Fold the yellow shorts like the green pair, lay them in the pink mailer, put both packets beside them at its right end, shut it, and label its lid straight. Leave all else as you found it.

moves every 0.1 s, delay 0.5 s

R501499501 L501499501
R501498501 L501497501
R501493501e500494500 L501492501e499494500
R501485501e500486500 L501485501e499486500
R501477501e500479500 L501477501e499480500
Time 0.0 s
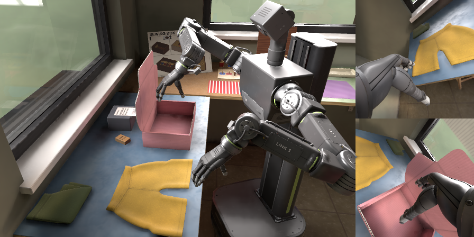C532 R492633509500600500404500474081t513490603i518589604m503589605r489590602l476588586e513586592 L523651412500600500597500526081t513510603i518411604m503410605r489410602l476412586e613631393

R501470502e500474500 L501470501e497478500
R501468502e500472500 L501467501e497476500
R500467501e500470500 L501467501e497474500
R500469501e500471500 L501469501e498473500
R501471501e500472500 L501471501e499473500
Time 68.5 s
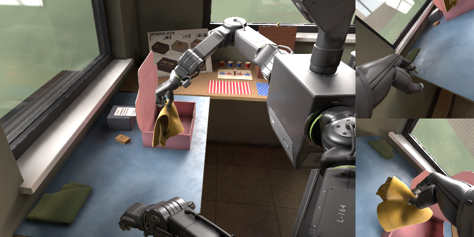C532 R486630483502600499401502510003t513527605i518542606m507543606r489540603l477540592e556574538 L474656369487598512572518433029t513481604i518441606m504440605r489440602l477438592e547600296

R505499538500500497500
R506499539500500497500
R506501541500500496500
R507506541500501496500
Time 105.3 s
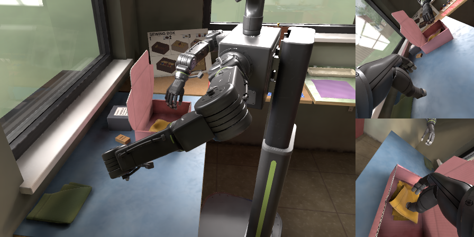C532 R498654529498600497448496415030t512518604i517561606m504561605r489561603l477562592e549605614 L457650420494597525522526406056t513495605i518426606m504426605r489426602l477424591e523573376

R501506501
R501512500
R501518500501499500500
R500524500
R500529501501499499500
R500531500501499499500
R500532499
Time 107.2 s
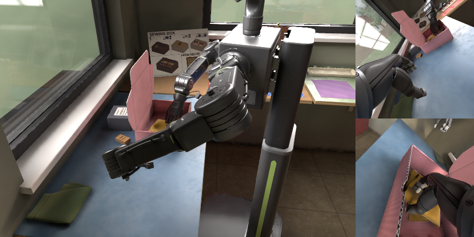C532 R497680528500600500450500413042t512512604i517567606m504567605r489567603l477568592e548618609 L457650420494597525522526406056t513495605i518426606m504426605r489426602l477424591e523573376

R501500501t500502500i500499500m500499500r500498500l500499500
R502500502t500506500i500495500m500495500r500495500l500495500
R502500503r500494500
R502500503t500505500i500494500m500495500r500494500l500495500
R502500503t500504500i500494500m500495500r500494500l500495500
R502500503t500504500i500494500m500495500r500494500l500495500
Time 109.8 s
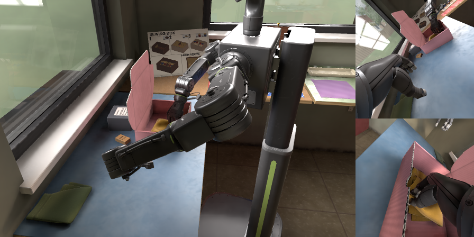C532 R497682529500600500450500413003t512527606i518543606m503543607r489539603l477540592e549618609 L457650420494597525522526406056t513495605i518426606m504426605r489426602l477424591e523573376

R504488506500495500500
R505489507500493500500
R507491509500491500500
R508493510500489500500
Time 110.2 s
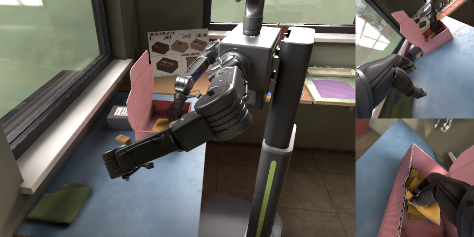C532 R497679530500600500451500413002t511530606i514544606m503544606r489539603l477540592e549617610 L457650420494597525522526406056t513495605i518426606m504426605r489426602l477424591e523573376

R509495511500487499500
R508497511500487500500
R507498511500487500500
R506500512500488500500
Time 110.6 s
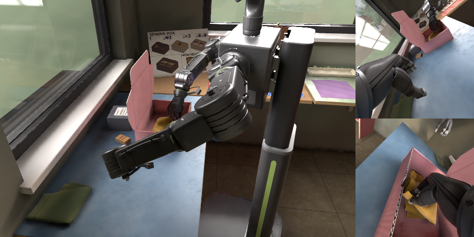C532 R498676532500600500456500410001t511530606i514544606m503544606r489539603l477540592e549614611 L457650420494597525522526406056t513495605i518426606m504426605r489426602l477424591e523573376

R506502512500488500500
R505504512500489500500e500494502
R504505512500490500500
R503504511500491500500
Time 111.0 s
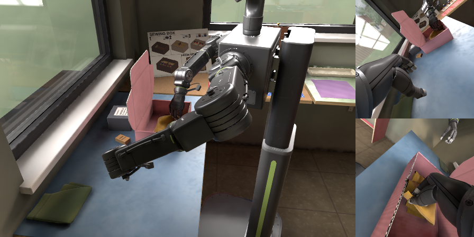C532 R500674535500600500468500405001t511530606i514544606m503544606r489539603l477540592e550611613 L457650420494597525522526406056t513495605i518426606m504426605r489426602l477424591e523573376

R502503509500493500500
R502502506
R501501504
R501501502500499500500
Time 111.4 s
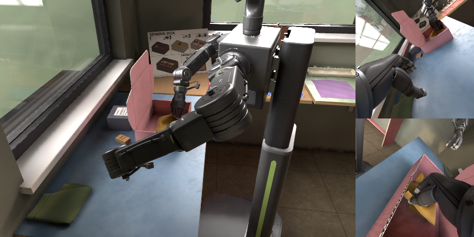C532 R502675538500600500481500402001t511530606i514544606m503544606r489539603l477540592e551609614 L457650420494597525522526406056t513495605i518426606m504426605r489426602l477424591e523573376

hold
hold
hold
hold
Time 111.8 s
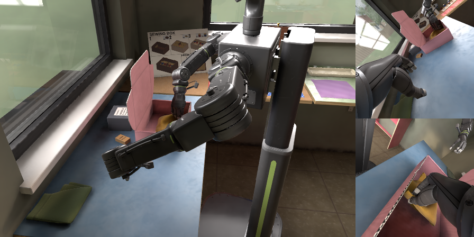C532 R502676541500600500488500401001t511530606i514544606m503544606r489539603l477540592e551608615 L457650420494597525522526406056t513495605i518426606m504426605r489426602l477424591e523573376

hold
R501499501
R501500502
hold
hold
R502499501
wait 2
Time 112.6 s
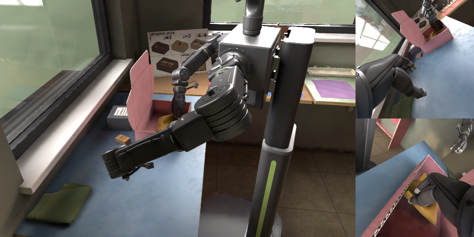C532 R502676541500600500488500401001t511530606i514544606m503544606r489539603l477540592e551608615 L457650420494597525522526406056t513495605i518426606m504426605r489426602l477424591e523573376

hold
R501501500
R500504500
R499508499
R499510499
R499511498
R499510499
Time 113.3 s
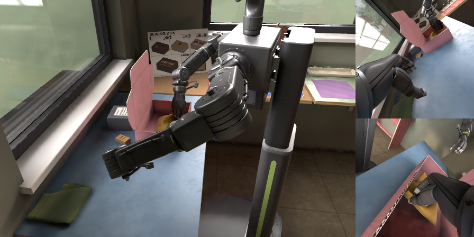C532 R502676542500600500488500401001t511530606i514544606m503544606r489539603l477540592e551608615 L457650420494597525522526406056t513495605i518426606m504426605r489426602l477424591e523573376

R499509499
R500506500
R501504500
R501503500
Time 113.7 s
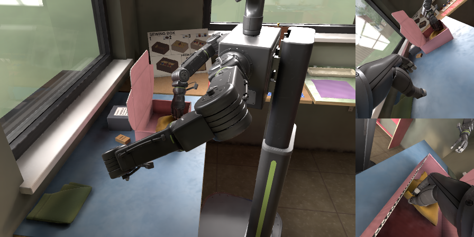C532 R502678541500600500488500401001t512530606i514544606m503544606r489539603l477540592e551609614 L457650420494597525522526406056t513495605i518426606m504426605r489426602l477424591e523573376

hold
R501502500
hold
hold
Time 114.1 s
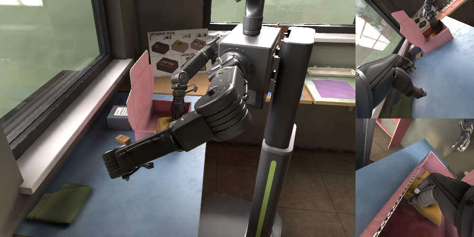C532 R501681541500600500488500401001t512530606i514544606m503544606r489539603l477540592e550611613 L457650420494597525522526406056t513495605i518426606m504426605r489426602l477424591e523573376

hold
Rt503524491m501494497r500500499 L499500504500501500500t500498500i500502500m500502500r500502500l500502501
R501499501t502514494i503493497m501500498r499506500l499505500 L496501509500503500500t500494500
R501497501t501499498i503506500m500510499r499515500l499514501 L491502516500505500500t500498500i500501500e487513501
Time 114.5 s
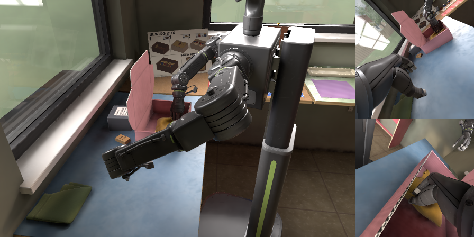C532 R501682541500600500488500401001t512530606i514544606m503544606r489539603l477540592e550611613 L457650420494597525522526406056t513495605i518426606m504426605r489426602l477424591e523573376

R501496501t501490499i502513500m500511500r500516501l500519500 L487503523499507500500t500495500i500502500m500502500
R500494500500501500500t500489499i501517500m500513500r501510500l500513500 L481504531499510500500t500501500i500501500m499500500
R500493500t500490500i501511499m500507500r501508500l501505499 L477505538499513500500m500499500
R501491500t500496500i501504499l501503499 L475507545498514500500m500499500
R501489500500502500500t500499500i500499500 L476510551498515500500
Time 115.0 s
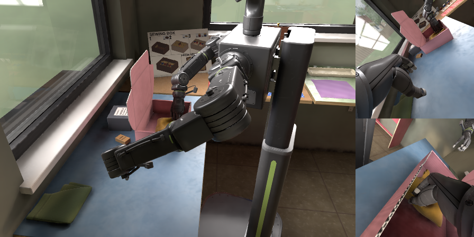C532 R501682541500600500488500401002t512530606i515544606m503545606r489540602l476541592e550612613 L457650421494597525521526406053t513493605i518427606m504428605r489427602l477426592e522574377

R501486501t500501500 L479511554498516500500t500501500
R501483501l500501500 L481512555498516500500
R500481502500501500500 L484513555497516501500
R500480502500501500500 L485513555497515502500
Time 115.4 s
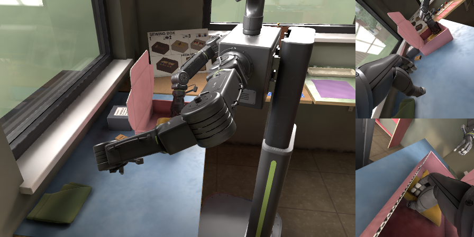C532 R501681541500600500488500401026t512520604i517560606m503558605r489556603l476558592e550611613 L451652429497597525511525404050t513492605i518429606m503428605r489428602l477426592e514579378

R500479504500502500500 L486513555497515502500
R499478505 L485513555497515502500
R499479507500502500500 L485514556496516502500
R498479509499503500500 L485516558495515502500
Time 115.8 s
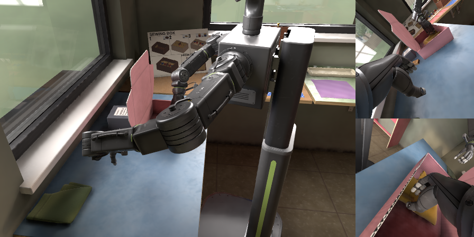C532 R501677541500600500486500401026t512520604i517559606m503559605r489559603l477560591e551609614 L444655445502597523495523403052t513493605i518429606m503428605r489428602l477426592e500588384

R498481514499504500500 L488517559495515502500
R498482519499505500500 L492517560495514503500
R498483524499505501500 L496517559495513503500
R498484527499506501500 L499517557496511503500
